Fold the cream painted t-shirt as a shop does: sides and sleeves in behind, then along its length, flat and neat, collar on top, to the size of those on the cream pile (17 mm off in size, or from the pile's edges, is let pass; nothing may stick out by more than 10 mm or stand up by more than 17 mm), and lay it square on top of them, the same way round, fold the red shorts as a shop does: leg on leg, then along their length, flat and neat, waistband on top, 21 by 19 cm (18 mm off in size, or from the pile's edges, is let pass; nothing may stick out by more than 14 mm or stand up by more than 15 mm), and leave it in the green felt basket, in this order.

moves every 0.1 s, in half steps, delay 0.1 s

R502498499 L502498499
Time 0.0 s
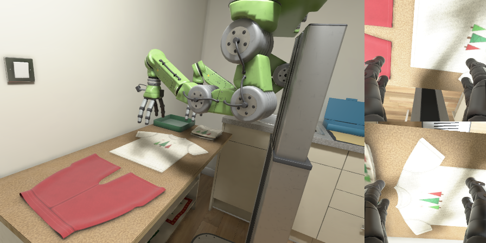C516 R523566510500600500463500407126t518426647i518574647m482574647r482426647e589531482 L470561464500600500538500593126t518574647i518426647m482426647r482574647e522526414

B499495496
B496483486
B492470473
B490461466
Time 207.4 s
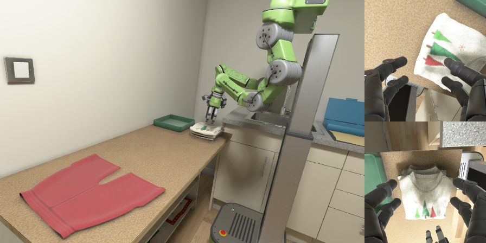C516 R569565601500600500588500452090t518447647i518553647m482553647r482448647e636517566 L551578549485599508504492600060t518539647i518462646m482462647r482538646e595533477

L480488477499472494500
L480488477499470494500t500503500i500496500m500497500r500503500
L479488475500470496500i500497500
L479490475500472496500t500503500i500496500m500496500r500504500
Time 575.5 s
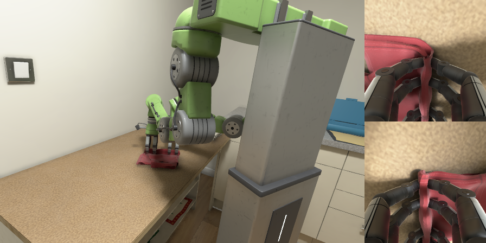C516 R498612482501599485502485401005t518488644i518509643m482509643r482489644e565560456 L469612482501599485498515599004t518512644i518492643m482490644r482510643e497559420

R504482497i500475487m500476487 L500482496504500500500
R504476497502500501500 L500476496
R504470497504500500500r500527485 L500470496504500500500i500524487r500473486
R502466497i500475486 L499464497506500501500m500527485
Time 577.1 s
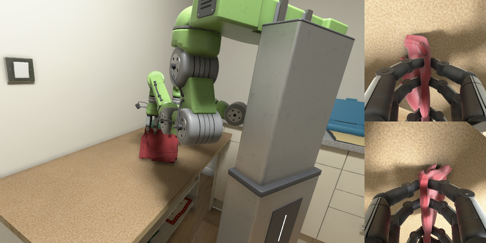C516 R497582483498600492501492400004t518488645i518509644m482509643r482490644e564543455 L469582482497600501499499600003t518512644i518492643m482489644r482510644e498546415

R482464508501504503500 L480464512502504501500e486484522
R474468510499506502500t500520490e487488507 L472466514502506501500e484484525
R466468511499506502500 L465468517502506501500
R462472511499506502500 L462470515503506504500
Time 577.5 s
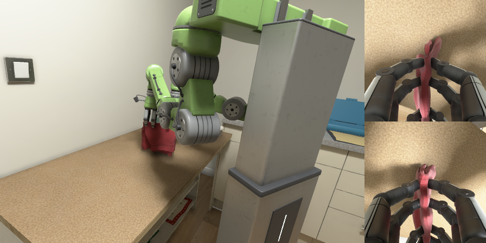C516 R492575485496600492498492400004t518488645i518509644m482509644r482490645e559538458 L464575485496600502503498600003t518512644i518492643m482489644r482510644e495542420

R462474506499506502500r500528484 L461474512503506504500
R462478502499508502500 L461478508502508501500
R463480500497508501500 L462480506500508500500
R463484497496508503500 L461484504500506500500
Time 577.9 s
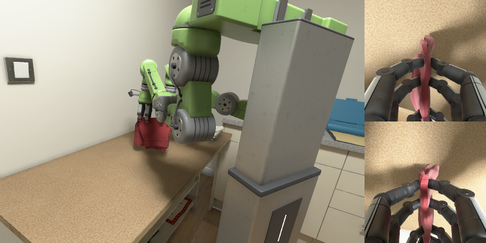C516 R484570486496600491493491401004t518489645i518509644m482509644r482490645e551534461 L456570488496600503507497600003t519512644i518492643m482489644r482510644e491538424

R461484496496506503500 L460486503501506503500
R458486497499506502500 L459486504501508503500
R458486497497508501500i500473485 L459486504500508500500
R459488495496508503500 L457486503500508500500
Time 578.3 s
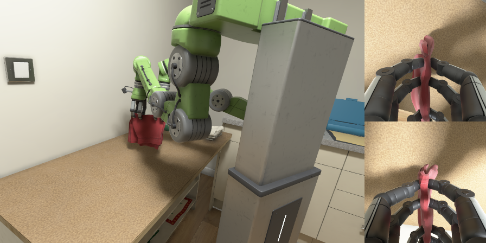C516 R475568486496599489489489401004t518489645i518509644m482509644r482490645e543532463 L447568489496600503512497599003t519512644i518492643m482489644r482510644e486535427

R456488496496508503500 L457488503500508500500
R456490496499508502500 L457490503502508501500
R457492494499508502500 L458492502502508501500
R458494493499508502500 L459492500499508502500
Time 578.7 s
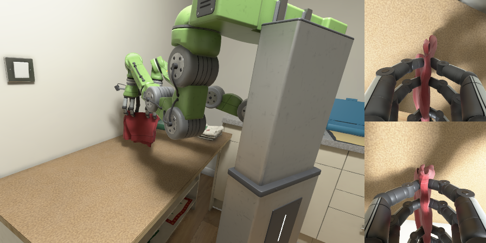C516 R466566485495599488483487402004t518489645i518509644m482509644r482490645e535530465 L438566490497600503517497598003t519512644i518492643m482489644r482510644e480532430

R458494493499508502500 L461492501499508502500
R461494492499508502500 L460494498500508500500
R461496487498508503500 L461496496502508501500e475486507
R460496485498508503500 L461496492502508501500i500525486
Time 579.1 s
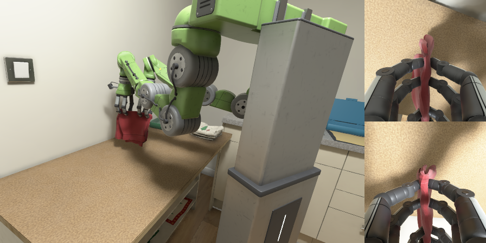C516 R457565484495599487478486404004t518489645i518509644m482509644r482490644e528528466 L429565490498600502523498597003t519512644i518492643m482489644r482510644e475529432

R461496480499508502500 L462494490501506503500
R462494481499508502500 L464494487499506502500
R465496480499506502500 L467496486500506500500
R470498481499506502500 L470498488500506500500
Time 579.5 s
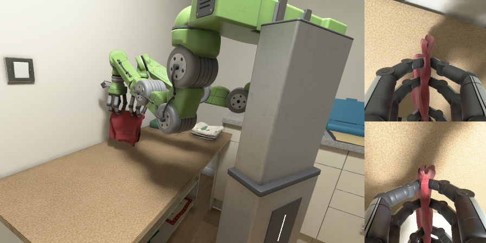C516 R448565481494599486473485405004t518489645i518509644m482509644r482490644e521525465 L420565488497600502527498596003t519512644i518492643m482489644r482510644e471527432

R474498481499506502500 L475498488500506500500
R479498484 L478496490t500481491
R483496486501504503500 L483496490501504503500
R487498486 L488496493501504503500
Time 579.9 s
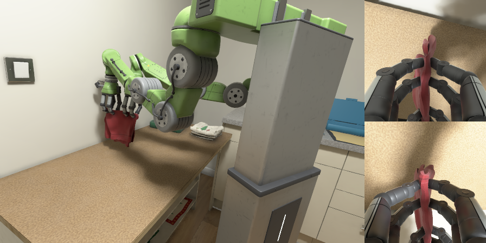C516 R442565477493599486470484406004t518489645i518509644m482509644r482490644e518522464 L415565486498600502530498595003t519512644i518492643m482490644r482510644e468526432

R492498489500504500500 L491498492500504500500m500528485r500472485
R495498493 L494498494
R498498495 L497498496
R502500497
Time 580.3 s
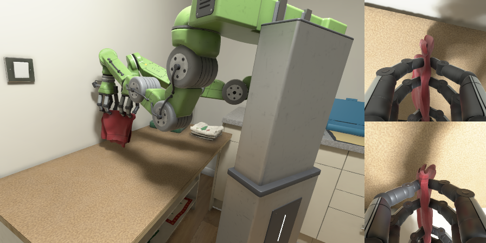C516 R439565476493599486468485406004t517489645i518509644m482509644r482490644e516520463 L412565485498600502532498595003t519511645i518492643m482490644r482510644e467525432

R504498497
hold
hold
hold
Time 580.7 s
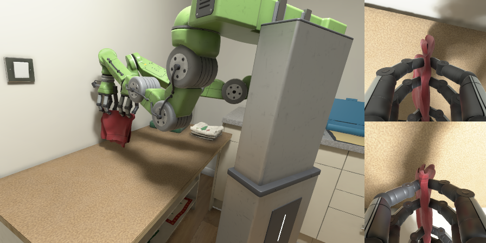C516 R439565476493599486468484406004t517489645i518509644m482509644r482490644e516520463 L412565485498600502532498595003t519511645i518492643m482490644r482510644e467525432

L503498499
hold
hold
hold
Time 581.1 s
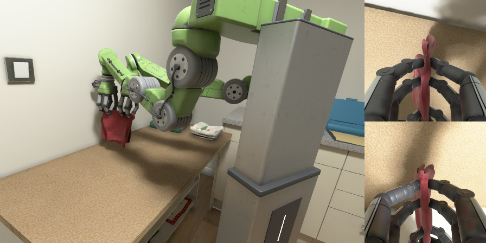C516 R439565476493599486468484406004t517489645i518509644m482509644r482490644e516520463 L412565485498600502532498595003t519511645i518492643m482490644r482510644e467525432

B502498500
B505492500
B510484500
B516476500
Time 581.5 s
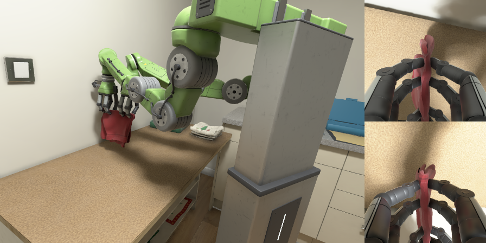C516 R439565476493599486468485406004t517489645i518509644m482509644r482490644e517520465 L412565486498600503532498595003t519511645i518492643m482490644r482510644e467525433

B521468499
B525461499
B528455499
Lr500472484 B532450500
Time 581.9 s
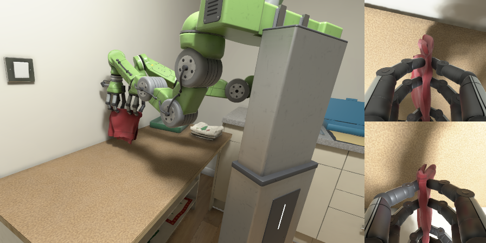C516 R448565493493599486468484407004t517489645i518509644m482509644r482490644e527520483 L421565502498600502533498595003t519511645i518492643m482490644r482510644e477525452

B535446499
B537443499
B539441499
B540439499
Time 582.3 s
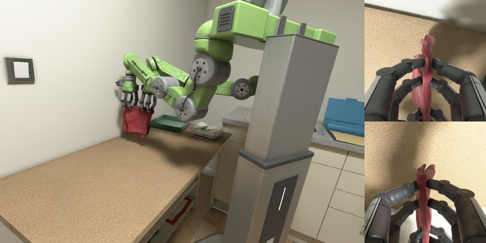C516 R461565516493599486468484407004t517489645i518509644m482509644r482490644e540520507 L434565526498600503533498595003t519511645i518492643m482490644r482510644e490525476

B540438499
B540438499
B539440499
B537443499
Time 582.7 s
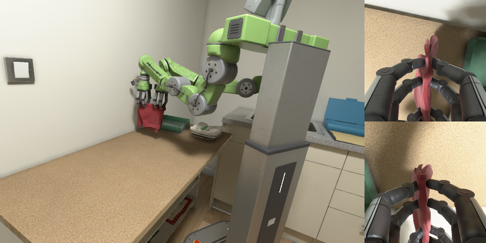C516 R473565540493599486468484407004t517489645i518509644m482509644r482490644e550520527 L446565550498600502533498594003t519511645i518492643m482490644r482510644e501525496

B534447500
B531452500
B527457499
B523464499
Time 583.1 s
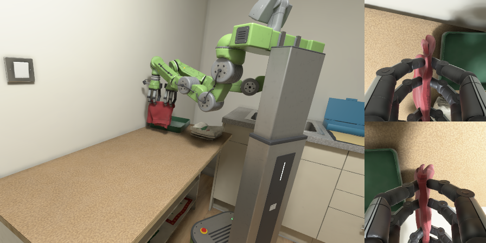C516 R487565566493599486468484407004t517489645i518509644m482509644r482490644e565520555 L460565576498600502533499594003t519511645i518492643m482490644r482510644e516525524

B519471500
B515478500
B510485500
hold
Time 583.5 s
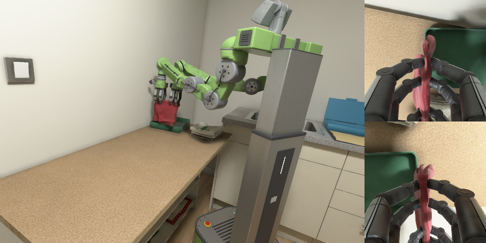C516 R494565578493599486467484407004t517489645i518509644m482509644r482490644e571520566 L467564588498600502533499594003t519511645i518492643m482490644r482510644e521525535

hold
hold
hold
hold
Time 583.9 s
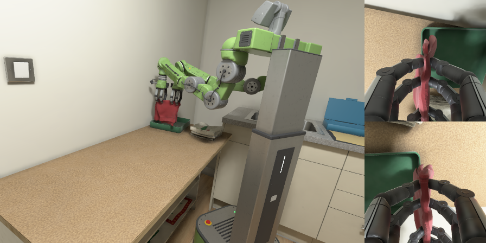C516 R494565579493599486467484407004t517489645i518509644m482509644r482490644e571520566 L467564588498600503533498594003t519511645i518492643m482490644r482510644e521525535

hold
hold
hold
hold
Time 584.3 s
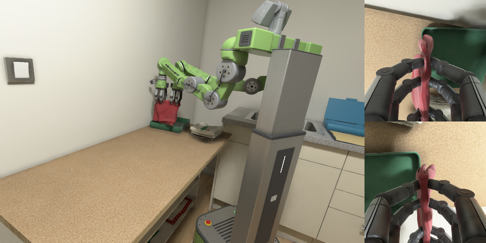C516 R494565579493599486467484407004t517489645i518509644m482509644r482490644e571520566 L467565589498600502533499594003t519511645i518492643m482490644r482510644e521525535

hold
hold
hold
hold
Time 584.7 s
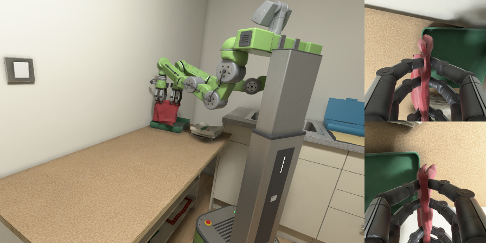C516 R494565579493599486467484407004t517489645i518509644m482509644r482490644e571520566 L467565588498600503533498594003t519511645i518492643m482490644r482510644e521525535

hold
hold
hold
hold
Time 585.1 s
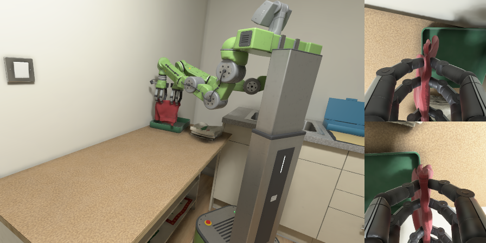C516 R494565579493599486467484407004t517489645i518509644m482509644r482490644e571520566 L467565588498600502533498594003t519511645i518492643m482490644r482510644e521525535

hold
hold
hold
hold
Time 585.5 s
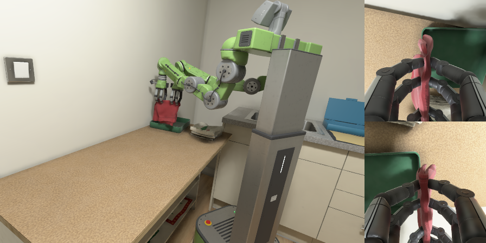C516 R494565579493599486467484407004t517489645i518509644m482509644r482490644e571520566 L467565588498600502533498594003t519511645i518492643m482490644r482510644e521525535

hold
hold
hold
hold
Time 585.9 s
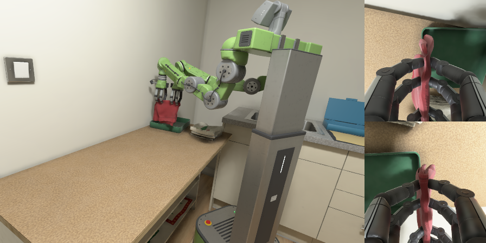C516 R494565579493599486467484407004t517489645i518509644m482509644r482490644e571520566 L467565588498600502533498594003t519511645i518492643m482490644r482510644e521525535

hold
hold
hold
hold
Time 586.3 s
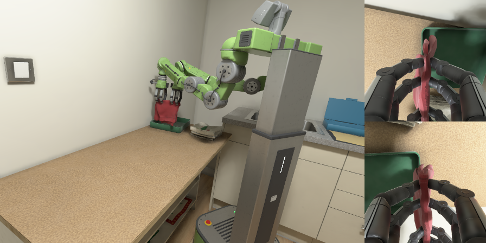C516 R494565579493599486467484407004t517489645i518509644m482509644r482490644e571520566 L467565588498600502533498594003t519511645i518492643m482490644r482510644e521525535

hold
hold
hold
hold
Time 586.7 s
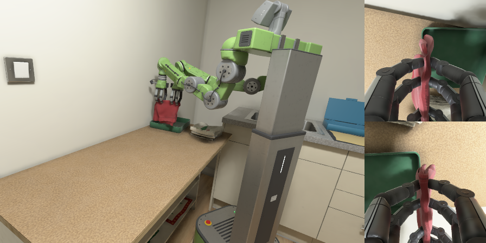C516 R494565579493599486467484407004t517489645i518509644m482509644r482490644e571520566 L467565588498600502533498594003t519511645i518492643m482490644r482510644e521525535

hold
hold
hold
hold
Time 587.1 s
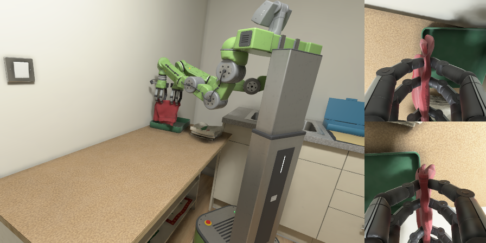C516 R494565579493599486467484407004t517489645i518509644m482509644r482490644e571520566 L467565588498600502533498594003t519511645i518492643m482490644r482510644e521525535

hold
hold
hold
R506496501 L503498499500498500500
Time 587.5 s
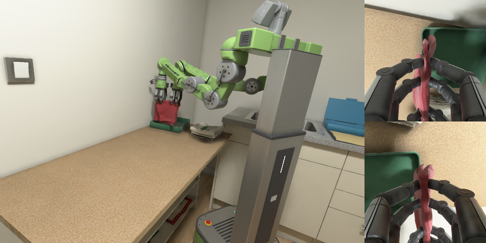C516 R494565579493599486467484407004t517489645i518509644m482509644r482490644e571520566 L467565588498600502533498594003t519511645i518492643m482490644r482510644e521525535

R505496503500498500500 L504498500
R507496504 L505498503
R508494507 L506496506
R509494509 L507494508
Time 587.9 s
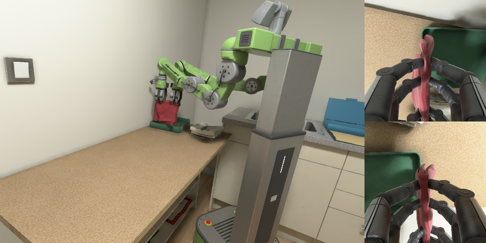C516 R494565580493599486468484406004t517489645i518509644m482509644r482490644e571520567 L467565589498600502532498595003t519511645i518492643m482490644r482510644e521525535

R509494512 L508494511
R511496513 L508496514
R512496516 L510496515
R513496518 L511496517
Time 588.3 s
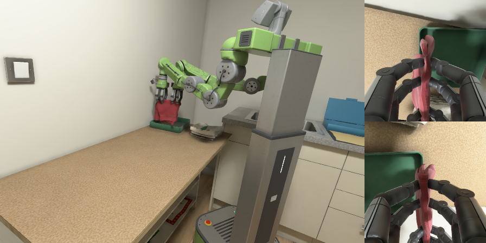C516 R495564582493599486468484406004t517489645i518509644m482509644r482490644e571519568 L468564591498600502532498595003t519511645i518492643m482490644r482510644e521525537

R513496518 L510496519
R514496521 L509496521
R514496521 L509496521
R514500521 L511500522
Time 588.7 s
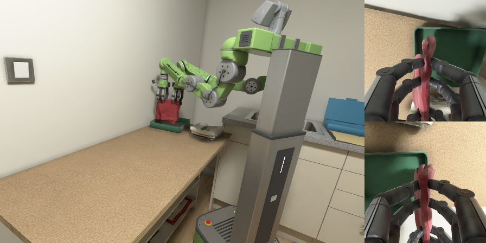C516 R497564586493599486468484406004t517489645i518509644m482509644r482490644e572519570 L470564595498600502532498595003t519511645i518492643m482490644r482510644e521524539

R514506521501500503500 L513504523501500503500
R514510521 L512512520
R512514520 L510514519
R508514514 L508514514502500501500
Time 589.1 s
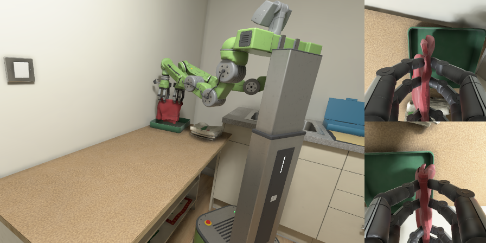C516 R498565591492599486469484406004t517489645i518509644m482509644r482490644e574521572 L471565600497600502532499595003t519511645i518492643m482490644r482510644e521525542

R508516507 L505518507
R508520502 L504522502
R506522501 L504522500
R506524501 L504522500
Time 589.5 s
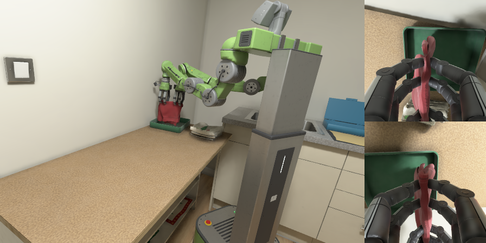C516 R499570593492599486469484406004t517489645i518509644m482509644r482490644e574524573 L472570603497600503532498595003t519511645i518492643m482490644r482510644e522529543

R504524500499500502500 L503524499499500502500
R504524500 L503524499
R504520500499502502500 L503522499
R504518497 L502520496
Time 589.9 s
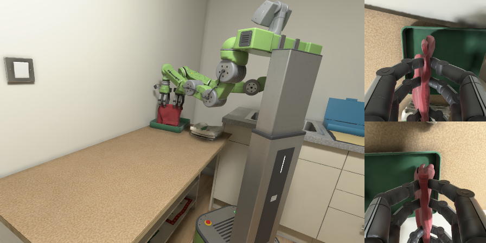C516 R499575594492599485469483406004t517489645i518509644m482509644r482490644e575527573 L472575603497600502531499595003t519511645i518492643m482490644r482510644e522532543

R505518496 L502516496
R505514496 L502512496
R504510497 L502510496499502502500
R505508498 L502510496
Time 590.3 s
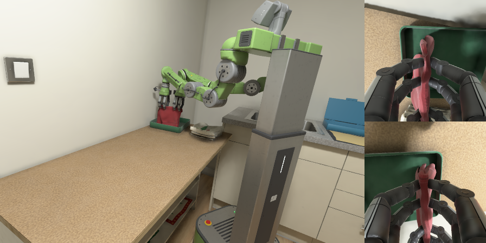C516 R499579593491599485468483407004t517489645i518509644m482509644r482490644e575528573 L472579602497600502532499595003t519511645i518492643m482490644r482510644e522534543

R505506498 L503508499
R505504498 L503504499500500500500
R504502497
hold
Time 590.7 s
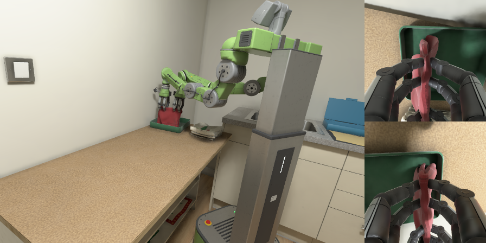C516 R499580593491599485468483407004t517489645i518509644m482509644r482490644e575529573 L472581602497600501532500595003t519511645i518492643m482490644r482510644e522535543

hold
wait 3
L503500499
R506500501 L503502499
R506502501 L504502500
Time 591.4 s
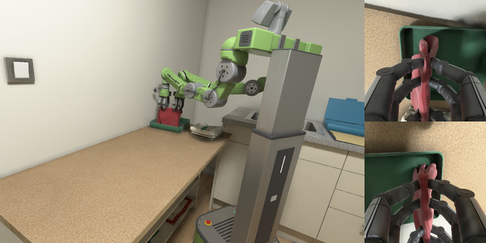C516 R499581593491599485468483407004t517489645i518509644m482509644r482490644e576529573 L472581602497600501532500595003t519511645i518492643m482490644r482510644e522535543

R505504503 L504504502
R507506504499500502500 L504508505
R508508507 L505510507
R509510509 L507510508
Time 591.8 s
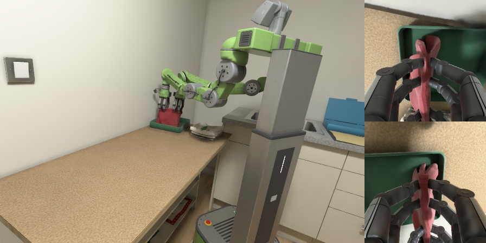C516 R499582594491598485468483407004t517489645i518509644m482509644r482490644e576530574 L472583603497600501532500595003t519511645i518492643m482490644r482510644e523536544

R508510511 L508508511
R510510515 L507508516501500503500
R511508517501500503500 L508508518
R512508520 L510508519501500503500
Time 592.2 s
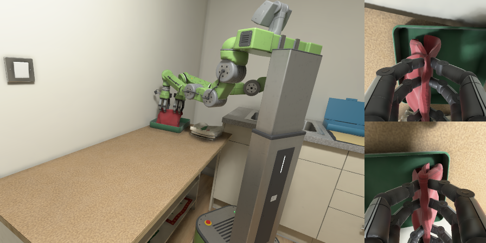C516 R500585597491598485468483407004t517489645i518509644m482509644r482490644e577531575 L473585606496600501532500595003t519511645i518492643m482490644r482510644e523537545

R514506521501500503500 L512506520
R514506521501502503500 L511506522503500504500
R512506520503502504500 L511508522
R512508520 L509508521503500504500
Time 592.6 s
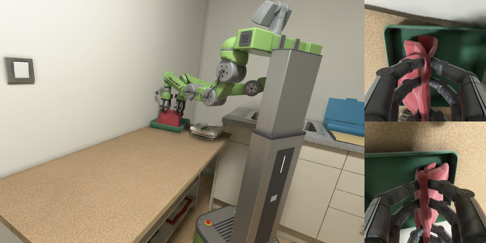C516 R502587601489598485469482407004t517489645i518509644m482509644r482490644e578532577 L475587610495600502532500595003t519511645i518492643m482490644r482510644e523537547

R512508520 L510508519
R512510520501500503500 L510510519503500504500
R512508520503500504500 L510508519
R513508518 L510508519504502502500
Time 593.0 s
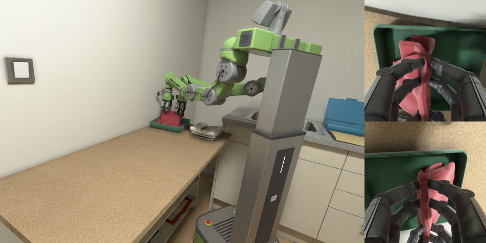C516 R503589606487598486469483407004t517489645i518509644m482509644r482490644e580534579 L476589615493600503531500595003t519511645i518492643m482490644r482510644e525538550

R513508518504502502500 L508508518504502502500
R513510518504502502500 L508512518503500504500
R512510520 L508510518503500504500
R510510519504500502500 L508512518503500504500
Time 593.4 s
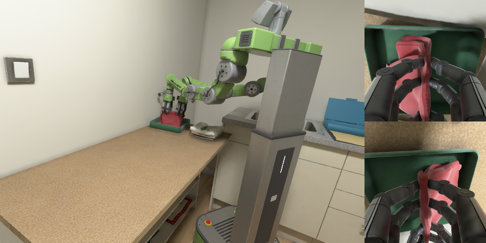C516 R505591610486598488468484407004t517489645i518509644m482509644r482490644e581535580 L478591619492600504532499595003t519511645i518492643m482490644r482510644e525538552

R511510517 L508512518504500502500t499481490
R512512516504500502500 L508512518504500502500
R511512517504502502500 L509512516503500504500
R511512517504502502500 L509514516t500481490
